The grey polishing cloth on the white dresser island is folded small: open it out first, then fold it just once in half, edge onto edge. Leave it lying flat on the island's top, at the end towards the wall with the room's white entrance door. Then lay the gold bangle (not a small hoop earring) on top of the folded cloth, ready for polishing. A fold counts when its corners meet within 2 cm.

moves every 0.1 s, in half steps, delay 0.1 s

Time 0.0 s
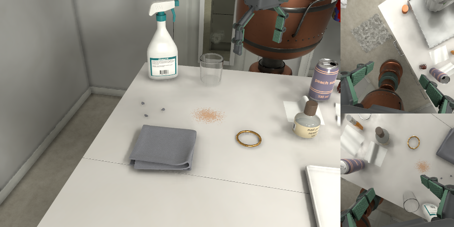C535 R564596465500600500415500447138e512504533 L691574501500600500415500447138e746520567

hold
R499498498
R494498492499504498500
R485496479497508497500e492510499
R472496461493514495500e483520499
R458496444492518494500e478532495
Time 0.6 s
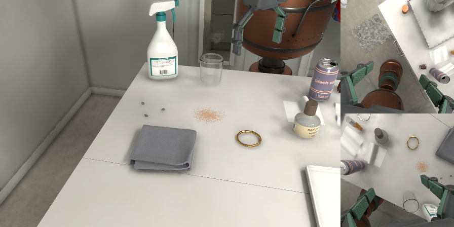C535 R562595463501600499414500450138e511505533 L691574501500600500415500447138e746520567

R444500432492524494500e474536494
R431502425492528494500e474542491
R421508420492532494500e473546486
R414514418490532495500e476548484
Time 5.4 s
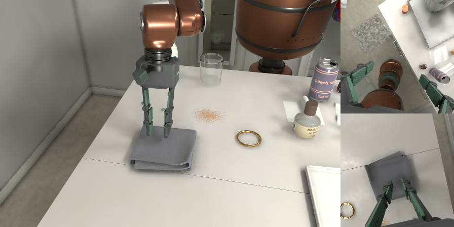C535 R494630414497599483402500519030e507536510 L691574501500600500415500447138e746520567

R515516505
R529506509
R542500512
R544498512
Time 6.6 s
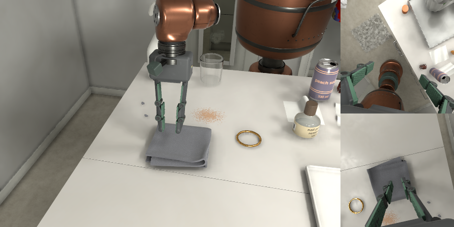C535 R498623411497598482402500519030e509537507 L691574501500600500415500447138e746520567

R441502443e541536444
hold
R492496494
hold
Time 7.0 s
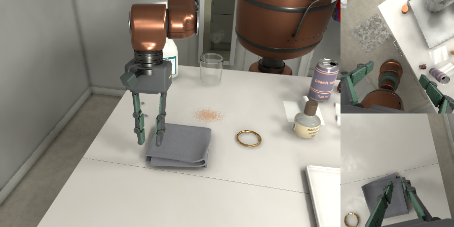C535 R488623402497598480402500519030e514541500 L691574501500600500415500447138e746520567

hold
R497524500498502501500
R494546500
R494556500
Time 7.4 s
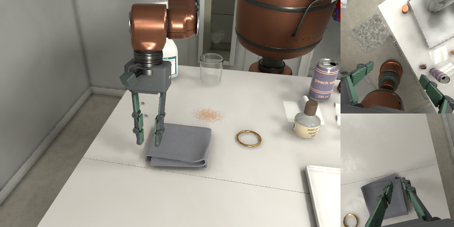C535 R488626402496598480402500520030e514542499 L691574501500600500415500447138e746520567

R496546498497500500500
R499526498
R501510502498500501490
hold
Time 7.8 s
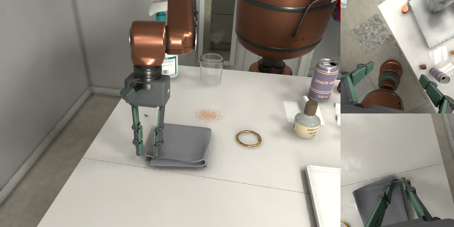C535 R487633401496598479402500520030e515545499 L691574501500600500415500447138e746520567

R501502502500500500480
R500504500500500500500
R498504501500500500491
R500502500500500500495
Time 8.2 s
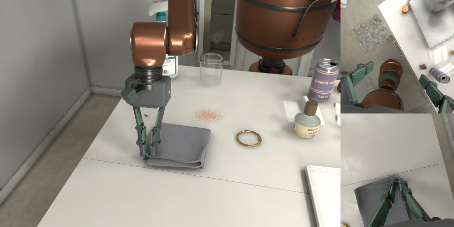C535 R488633401496598479402500520010e515545498 L691574501500600500415500447138e746520567

hold
hold
hold
R502480509
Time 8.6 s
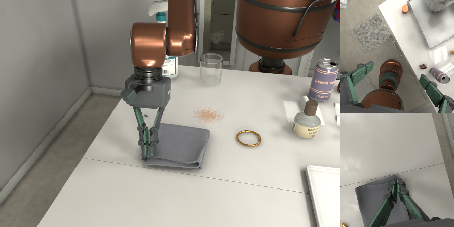C535 R488633401496598479402500520004e515545498 L691574501500600500415500447138e746520567

R504458520500504500500
R508432538503506500500
R513416555503510500500
R516414571504512499500
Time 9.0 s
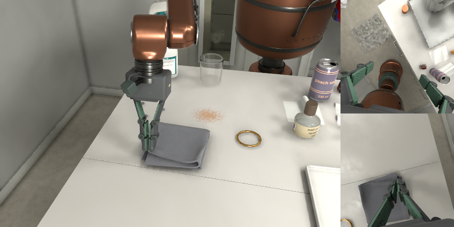C535 R488626405495598480402500522004e510538505 L691574501500600500415500447138e746520567

R517422585504516499500
R521436595505518496500
R523448604506518495500
R525466610507518496500e467460591
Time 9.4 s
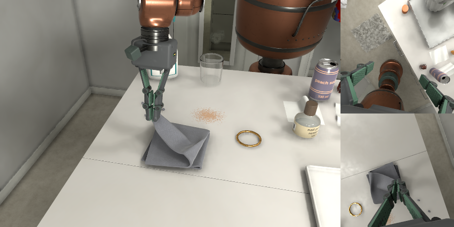C535 R492613419494598482405500531004e503528521 L691574501500600500415500447138e746520567

R525482613507520496500
R526502614507520496500
R525516613507520496500
R524534611509520495500
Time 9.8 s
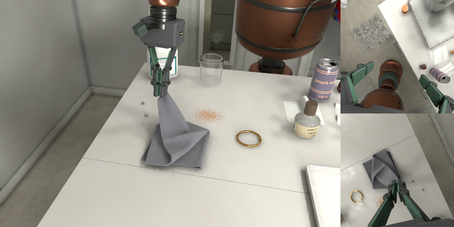C535 R496610438493599485409500542004e499521536 L691574501500600500415500447138e746520567

R524548605507518496500
R524564595506514498500
R520574585504510499500
R517578569503506497500
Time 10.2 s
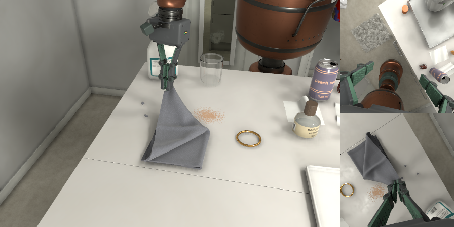C535 R500619456493599489414499551004e498517545 L691574501500600500415500447138e746520567

R513574555
R510560536e499504498
R505542522
R503522510
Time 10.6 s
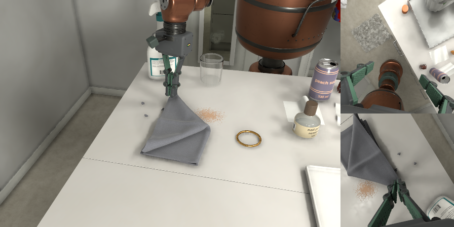C535 R502631465494599490415500552004e498517546 L691574501500600500415500447138e746520567

hold
hold
hold
R500496500500500500509
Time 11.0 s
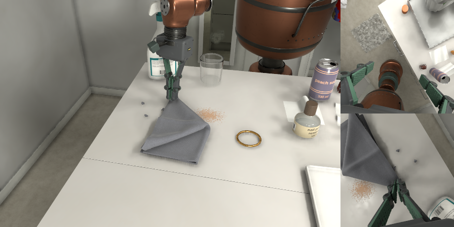C535 R503633466494599490415500552004e498517546 L691574501500600500415500447138e746520567

R500494500500500500523
R500492500
R500488503500500500525
R501460502
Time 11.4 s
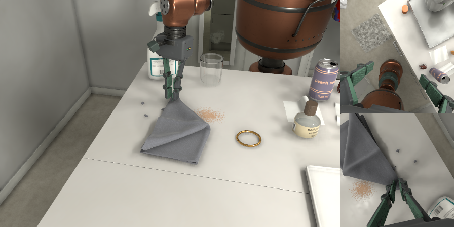C535 R502632466494599491415500552026e498516546 L691574501500600500415500447138e746520567

R500428500500500500516
R499402490
R497402479
R493430448500504500500
